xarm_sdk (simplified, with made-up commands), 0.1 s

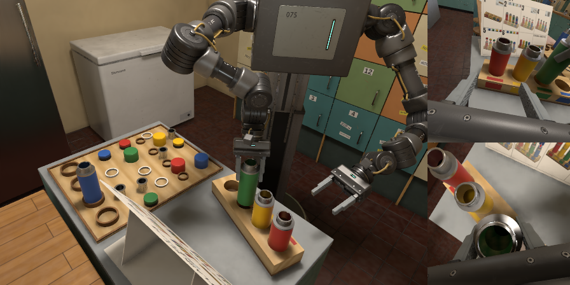R 485 -156 941, 42 3 -91, 7 -100 0, 60. L 544 71 931, 52 -77 -37, -83 -56 0, 74. Base. Camera 1185 -211 1550, -82 -7 -57, -11 99 3
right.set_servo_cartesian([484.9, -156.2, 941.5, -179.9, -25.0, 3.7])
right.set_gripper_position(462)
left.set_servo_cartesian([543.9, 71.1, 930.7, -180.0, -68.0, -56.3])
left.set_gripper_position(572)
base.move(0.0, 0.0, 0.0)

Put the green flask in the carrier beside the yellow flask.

right.set_servo_cartesian([484.2, -158.5, 938.3, -178.2, -25.0, 3.0])
right.set_gripper_position(384)
left.set_servo_cartesian([543.8, 71.2, 930.8, -179.9, -68.0, -56.3])
